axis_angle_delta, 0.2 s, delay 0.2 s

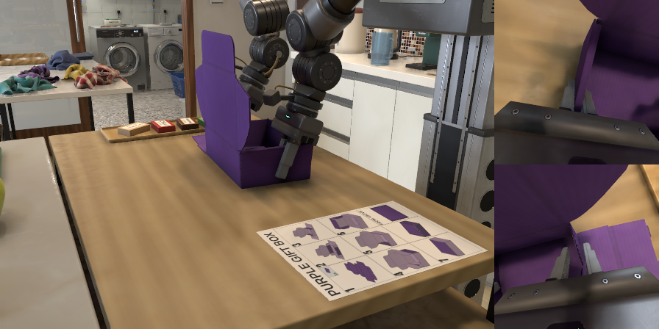R 550 -101 56, 52 -3 -85, -7 -100 0, 27. L 522 123 26, 35 -1 -94, -3 -100 0, 9. Base. Camera 939 903 351, -38 -86 -33, -91 41 0

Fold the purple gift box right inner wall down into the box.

right position: -3.3 -3.1 4.5; rotation: 0.71 0.66 0.25 13.8; gripper: 0.0
left position: 0.1 0.1 -1.6; rotation: -0.17 0.82 0.54 0.8; gripper: 0.0
base: 0.0 0.0 0.0
